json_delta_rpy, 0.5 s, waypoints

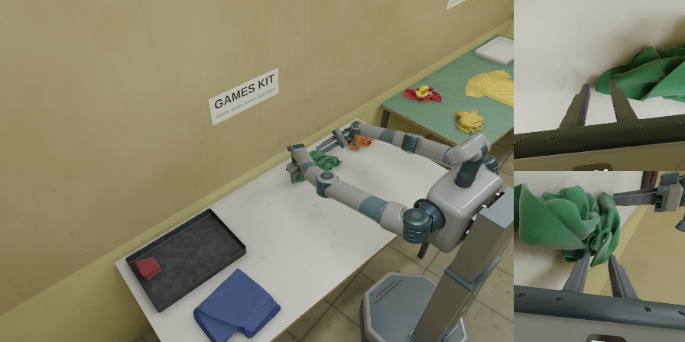R 892 -70 85, 36 81 -45, 19 41 89, 36. L 847 159 23, 14 -7 -99, 1 -100 7, 38. Base. Camera -313 1221 1625, 59 -40 -70, -61 -79 -6

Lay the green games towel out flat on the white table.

{"right": {"position": {"x": 2.8, "y": 7.0, "z": 1.9}}, "left": {"position": {"x": 0.6, "y": -0.3, "z": -7.5}, "rotation": {"roll": 0.1, "pitch": -0.1, "yaw": -0.1}}}
